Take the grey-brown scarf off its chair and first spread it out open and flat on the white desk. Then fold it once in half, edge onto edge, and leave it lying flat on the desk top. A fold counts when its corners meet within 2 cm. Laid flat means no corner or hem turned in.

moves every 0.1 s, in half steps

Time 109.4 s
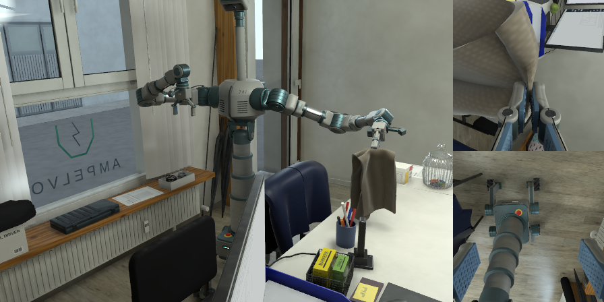C516 R443586742500600500413500549096e386566786 L648608648456541420475409468004e642607763

hold
hold
hold
hold
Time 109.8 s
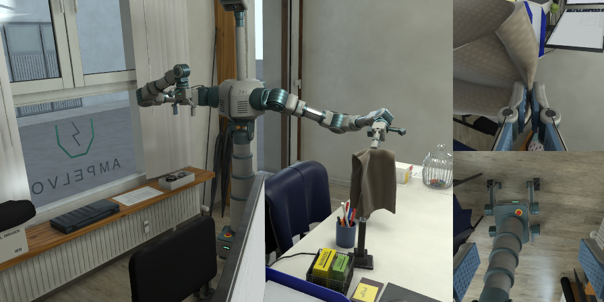C516 R443586742500600500413500549096e386566786 L648608648456541420475409468004e642607763

hold
hold
hold
hold
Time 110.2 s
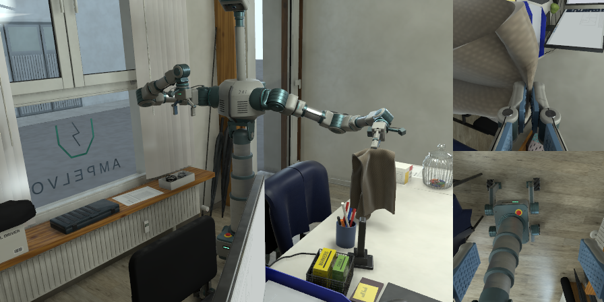C516 R443586742500600500413500549096e386566786 L648608648456541420475409468004e642607763

hold
hold
hold
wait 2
L510518522505512497500
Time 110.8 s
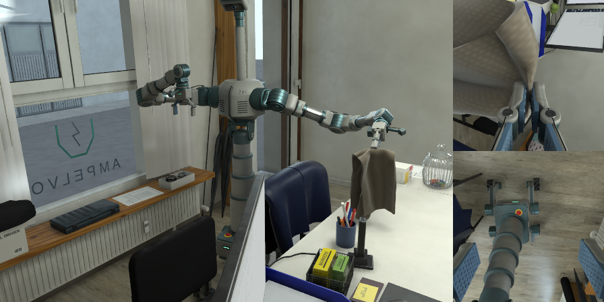C516 R443586742500600500413500549096e386566786 L649608649455541421474409468004e642607763

L521538541510524492500
L529544550510526490500
L531542551510520490500
L531538553510514490500e501498504
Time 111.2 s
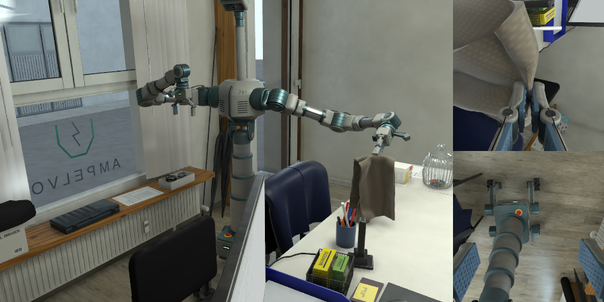C516 R443586742500600500413500549096e386566786 L655619659446550432462414466004e643605763

L532534555510508490500
L534530555508504491500
L534530555508502491500
L534532555508498489500
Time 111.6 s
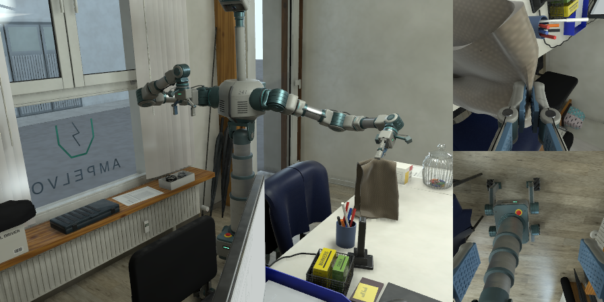C516 R443585742500600500413500549096e386566786 L663626670448558437456419462004e643605768

L535532553508496489500
L534534555508496489500
L534534555510496490500
L533534553510494490500
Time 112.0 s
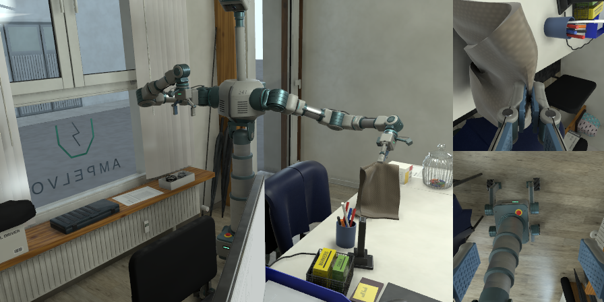C516 R443586742500600500413500549096e386566786 L671635682455565439452425455004e643605775

L533534553510492490500
L533536553508492491500
L533538553508492491500
L531540551510490492500
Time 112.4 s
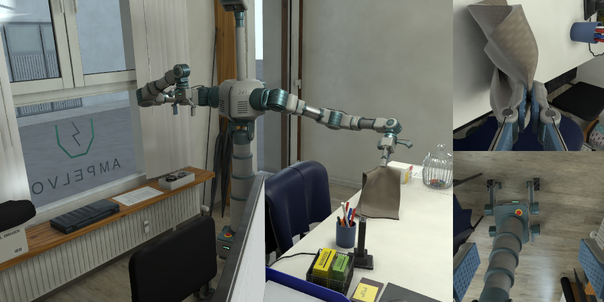C516 R443586742500600500413500549096e386566786 L678644693462571441450431448004e642606781

L531540551510488492500
L531540551510490492500
L532540549508490491500
L532542549508492491500
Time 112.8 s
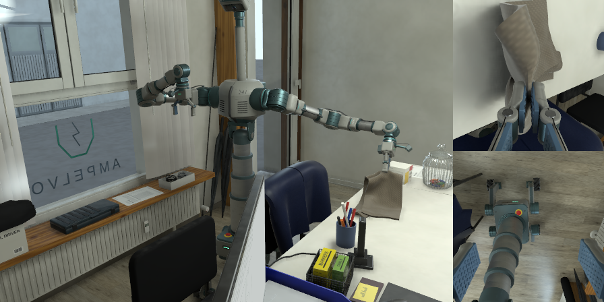C516 R443586742500600500413500549096e386566786 L685654703471577443451437440004e640607787

L528544548507494493500
L528546546509496494500
L528548544509498494500
L527548542509498494500
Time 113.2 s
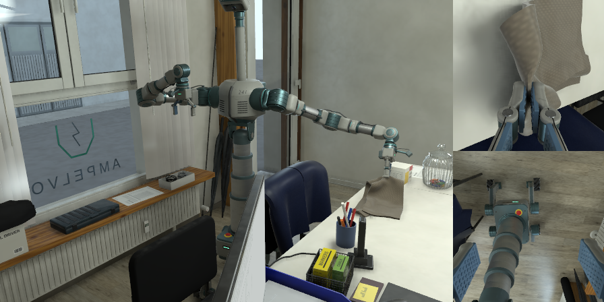C516 R443586742500600500413500549096e386566786 L691665712475581447450442436004e639608787

L527550542510498492500
L527552542510500492500
L525554539510500490500
L524556537514500488500
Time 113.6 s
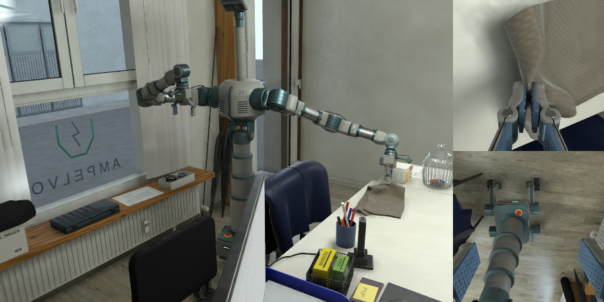C516 R443586742500600500413500549096e386566786 L697677721481586453447450432004e639610785

L520552532516500489500
L512530521510498492500
hold
hold
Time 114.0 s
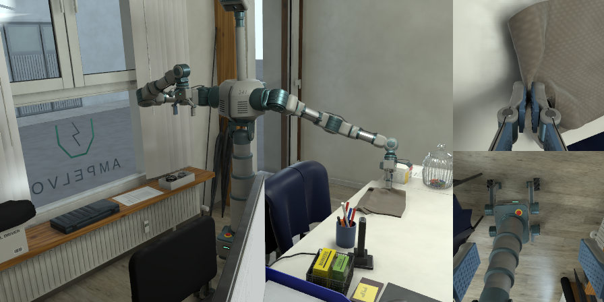C516 R443586742500600500413500549096e386566786 L699683724485589457445456429004e639612782

L498496502502500498500
hold
hold
L499496504500500498500
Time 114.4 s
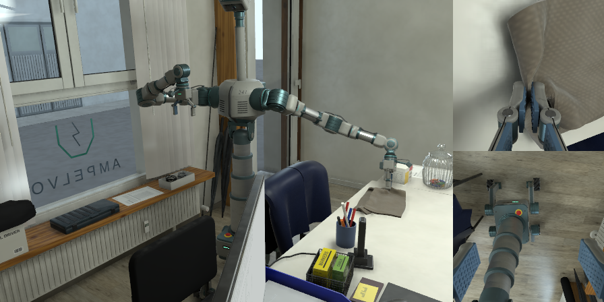C516 R443586742500600500413500549096e386566786 L699683724485590458445457428004e639612782

hold
L499496504500500498518
L500494502505500497500
L500492502507500495519
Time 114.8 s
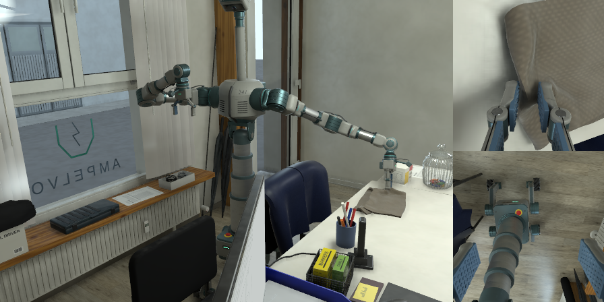C516 R443586742500600500413500549096e386566786 L699683724487591460444460427027e639611783

L500490502505500495500
L498484502505500497505
L498472502509502496500
L494458499513502494504
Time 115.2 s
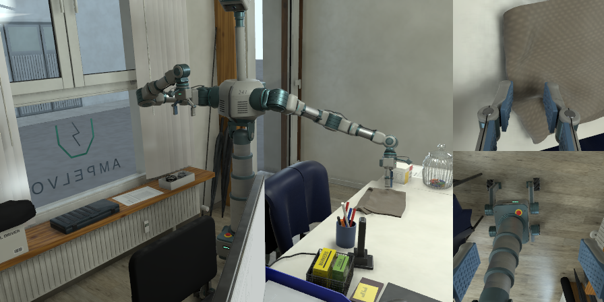C516 R443586742500600500413500549096e386566786 L699679724490593466442467426035e640609786

L493444497518502493500
L486438489520502494506
L473446470519500497500
L460458454518498501509
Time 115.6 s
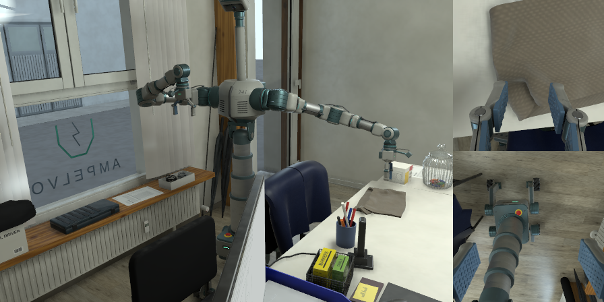C516 R443586742500600500413500549096e386566786 L695668719493598480441479422045e643600787

L447464435516498503500
L439466425515498505510
L435470423517498507500
L435470423517498507510
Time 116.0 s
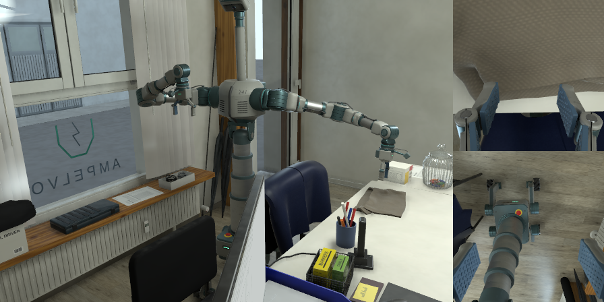C516 R443586742500600500413500549096e386566786 L681661702490599492443488419063e646594777

L435470423515498507500
L436470421515498507509
L436470421515498505500
L435470423515498505509
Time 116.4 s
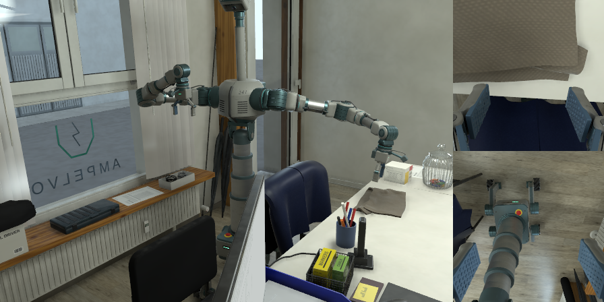C516 R443586742500600500413500549096e386566786 L667656685486599504445495417080e647590760

L435470423515498507500e484482401
L444472432513498507500e480484411
L468480463
hold
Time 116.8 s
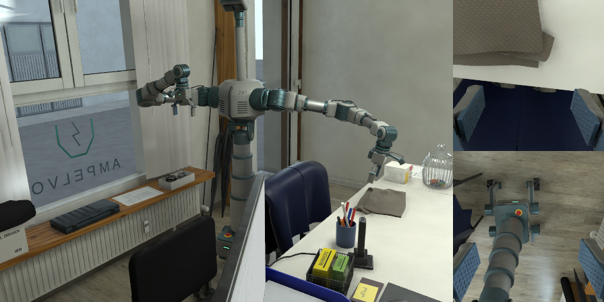C516 R443586741500600501413500549096e386566786 L658651673483598511446500416086e644586743

L501496506
hold
hold
hold
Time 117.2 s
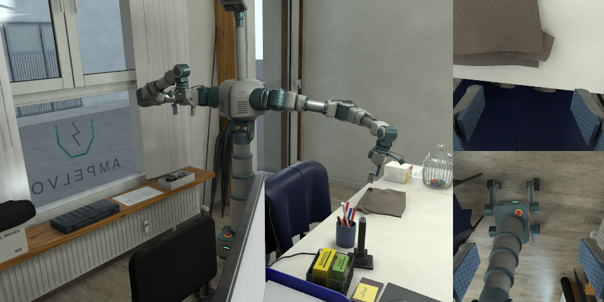C516 R443586742500600500413500549096e386566786 L658651673482598511446500416086e644586743

hold
L497498504
hold
hold
L500496502
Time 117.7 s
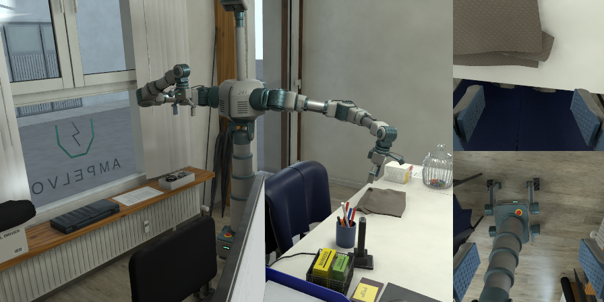C516 R443586742500600500413500549096e386566786 L658652673482598511446500416086e644586743

L504504501500498498484
L516540491496494487500
L530576481492488478469
L535590478491486474500
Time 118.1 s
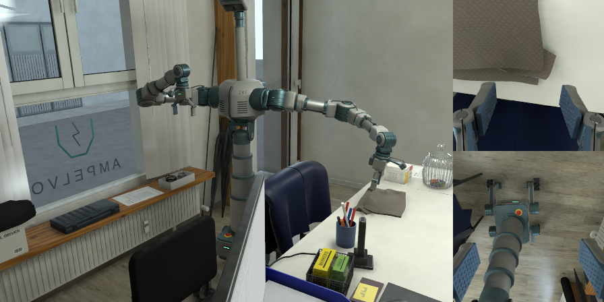C516 R443586742500600500413500549096e386566786 L662661670490599508450502414058e643586740

L534584480491488474486
L527564485492490480500e477468439
L522546492493492484500e469460429
L515542497496496489500e464474430
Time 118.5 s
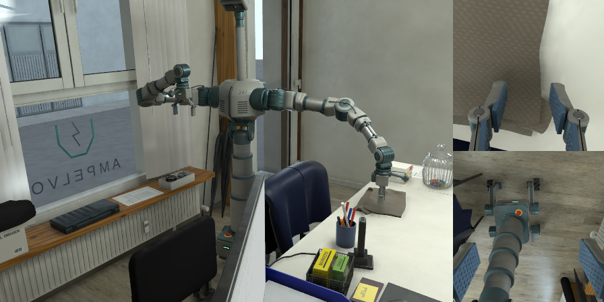C516 R443585742500600500413500549096e386566786 L668677666504600504457505410044e638581728

L506544499
L502542502498500498500
L500528502
L499516504
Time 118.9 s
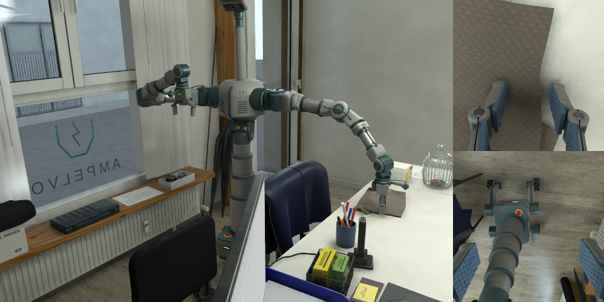C516 R443586741500600500413500549096e386566786 L669687666507600503458506409044e631582717

L497512506
L497508506
L497504504
hold
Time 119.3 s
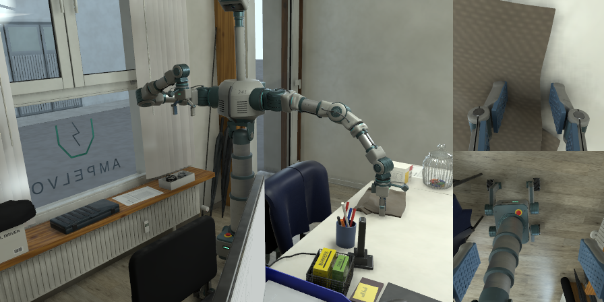C516 R443586742500600500413500549096e386566786 L669689666507600502458505409045e629584715

L497504504500500500500
hold
L497504504500500500493
L499500506
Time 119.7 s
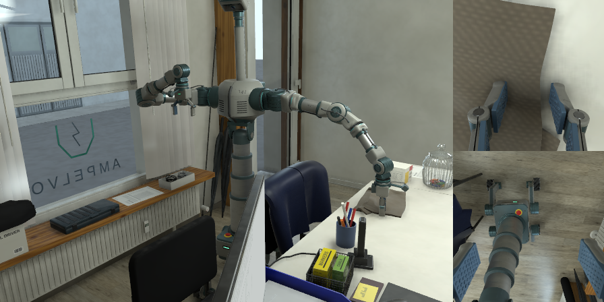C516 R443586742500600500413500549096e386566786 L669689666507600502458505409044e629584715

L500498510500500500486
L500498510e510500512
L500498508500500500490
L502498511500500500490
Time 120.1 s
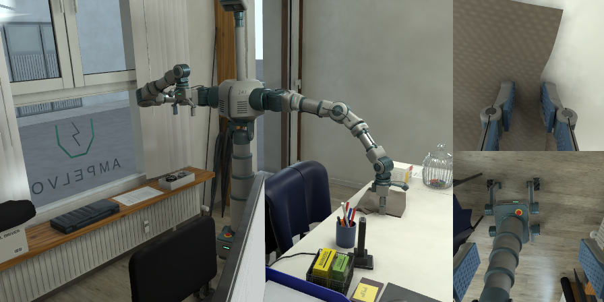C516 R443586742500600500413500549096e387566786 L670688667507600503458506409024e631583717

L499498508498500500490
L500498510
L500498510500500500492
L500498510500500500493
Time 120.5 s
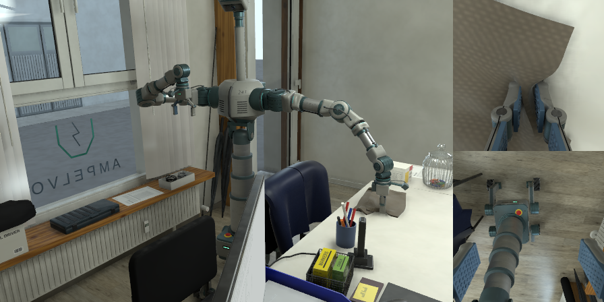C516 R443586742500600500413500549096e386566786 L670688669507600503458506409012e632582719

L500498510500500502494
L502498513500500502495
L502498513500500500495
L500496510
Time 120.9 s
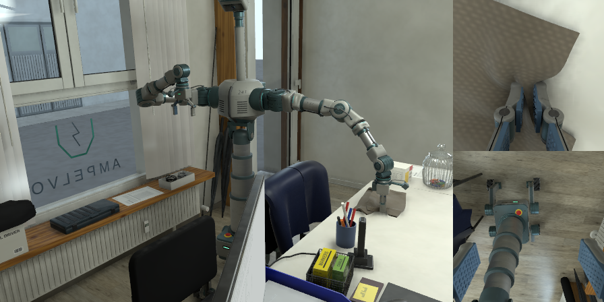C516 R443586742500600500413500549096e386566786 L671688670507600502458505409008e633582720

L500494510
L498488510
L498476510
L500462508498500502500e521482528
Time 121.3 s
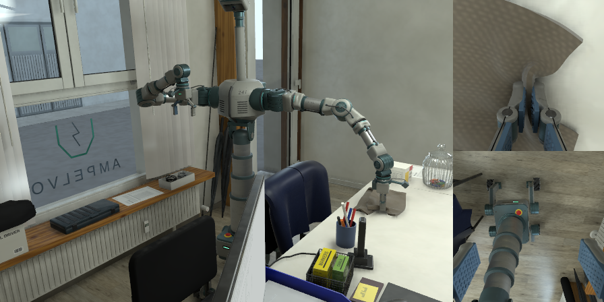C516 R443586741500600500413500549096e386566786 L671686671507600503458505409005e635580723

Re505498497 L502452513496500501490e524474537
L501442516493500503500
L501440516493500505500
L502458511
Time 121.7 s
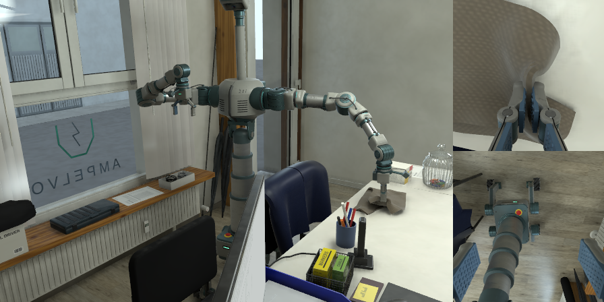C516 R443586742500600500413500549096e386566786 L672675674506600499458501409004e642574735

L499484504498500502500
L498496502
hold
L499494504
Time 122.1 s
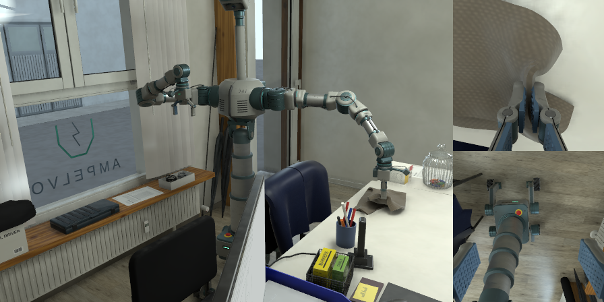C516 R443586742500600500413500549096e386566786 L672674674505600498458500409004e642574736

L500464510491500504500
L501422516480502506500
L504396521472504509500
L504388523471504511500
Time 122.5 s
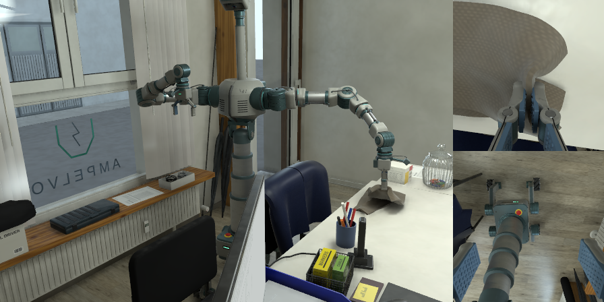C516 R443585742500600500413499549096e386566786 L673661676502599486457488410004e647569751

L502388521471504511500
L501390516471504511500
L496390509473502511500
L489390502473502511500
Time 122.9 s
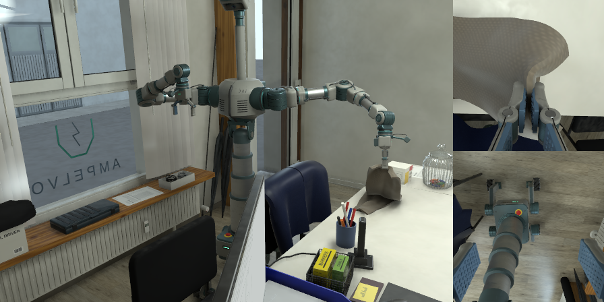C516 R443586742500600500413500549096e386566786 L674637680495594467457468416004e648563770

L483390495474504509500e499504549
L476392489476504510500e497500536
L469394482478502510500e498498520
L466394477478502510500
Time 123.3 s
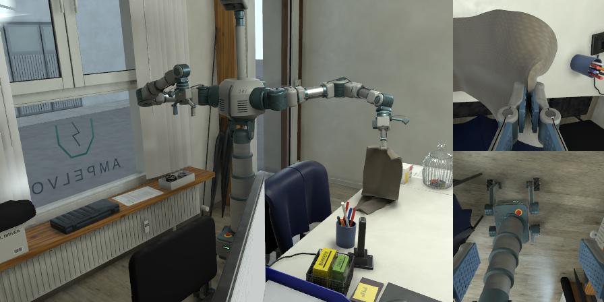C516 R443586742500600500413500549096e386566786 L669614677488587452458452423004e647562779

L466392475478502510500
L466394477476502510500
L466396477478502510500
L464394477478500510500
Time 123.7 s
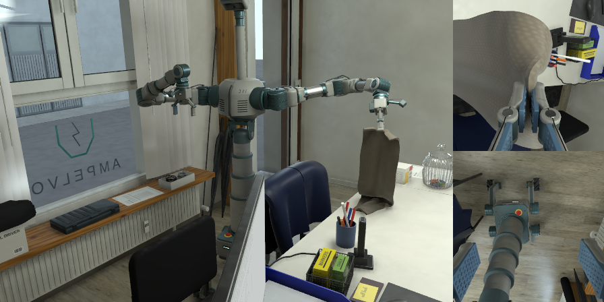C516 R443586742500600500413500549096e386566786 L662592672483577439461438432004e647560781

L464396475478500508500
L462398475478502508500
L462404475480502506500
L464412475482502507500
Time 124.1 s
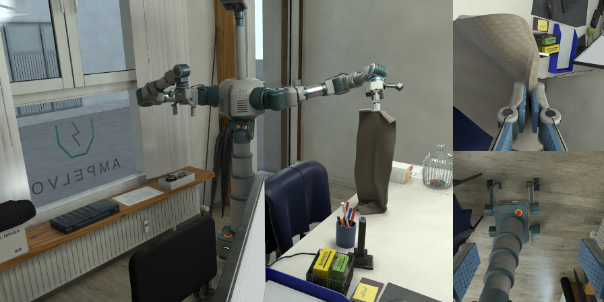C516 R443586742500600500413500549096e386566786 L654570666479567429464427442004e647558779

L462418473485502505500
L462426473487502506500
L463430471489502504500
L461432470491504502500
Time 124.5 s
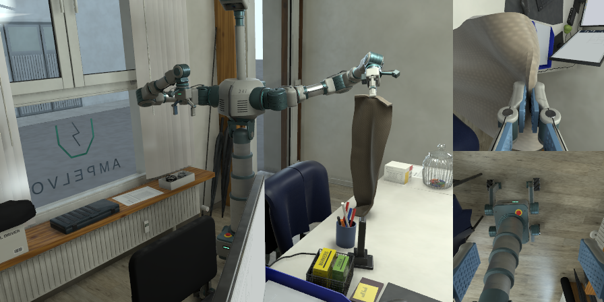C516 R443586742500600500413500549096e386566786 L646554660475560424466421449004e647555773

L461434470491502502500
L459434468491502504500
L459434468491502504500
L459436470491502502500
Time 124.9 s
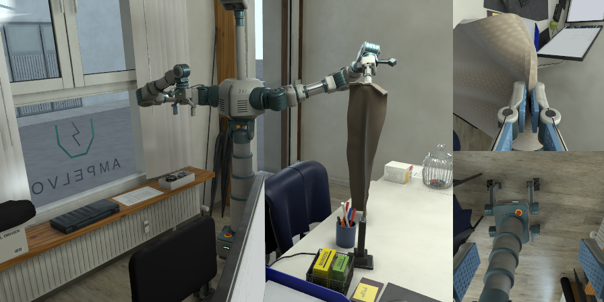C516 R443586742500600500413500549096e386566786 L638541652472556422467418453004e646550764

L461440470491502502500e489478461
L464448473491502502500
L468462476
L473474481494502501500
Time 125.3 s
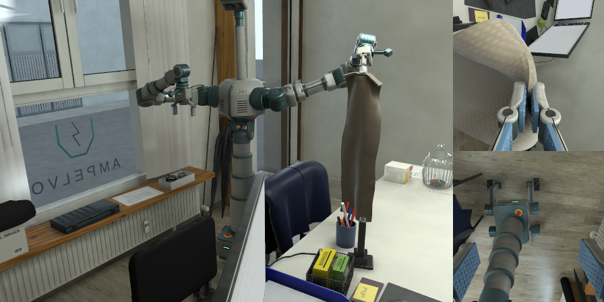C516 R443586742500600500413500549096e386566786 L630530645471553420467416457004e643545756

L475486481
L473494481498500502500
L473498481
L473498481
